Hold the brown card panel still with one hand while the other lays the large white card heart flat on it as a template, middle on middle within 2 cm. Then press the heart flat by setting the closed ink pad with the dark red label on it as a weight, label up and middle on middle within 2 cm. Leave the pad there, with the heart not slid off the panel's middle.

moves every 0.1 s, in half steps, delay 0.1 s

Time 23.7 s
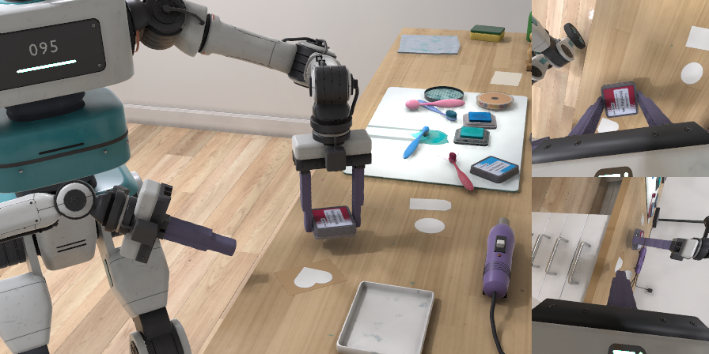C527 R477668519592540504540408502000e343645498 L520674540499600502599500515076e516623614

L464514418498474500500e492504422
L468524425498482498500e486512431
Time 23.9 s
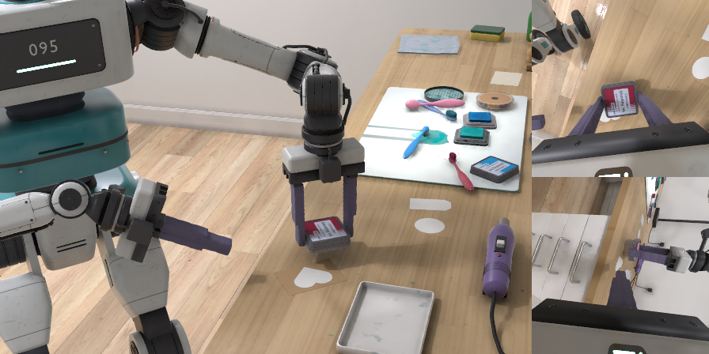C527 R476667519592540504540408502000e342645498 L516674530499600501596501527076e515624604

L476532446
L487534468
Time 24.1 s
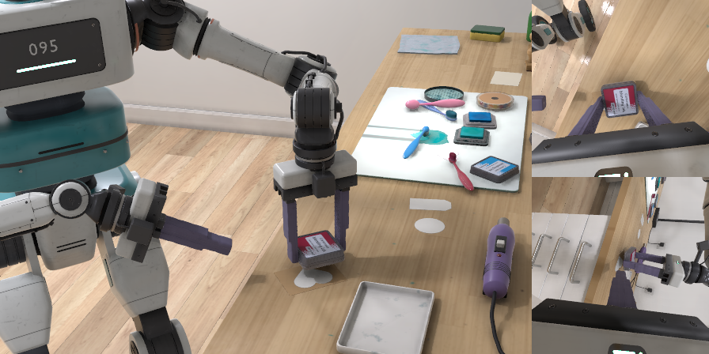C527 R476667519592540504540408502000e342645498 L512677522499600501594500534076e514625596

L495528487
L499520496
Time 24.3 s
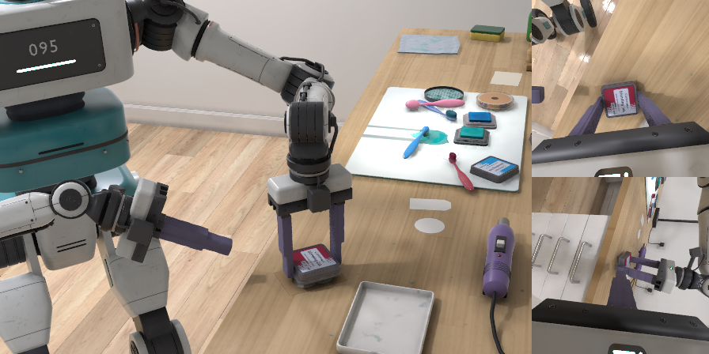C527 R476667519592540504540408502000e342645498 L511681518500600501594500535076e512627593

L500510500500500500500
hold
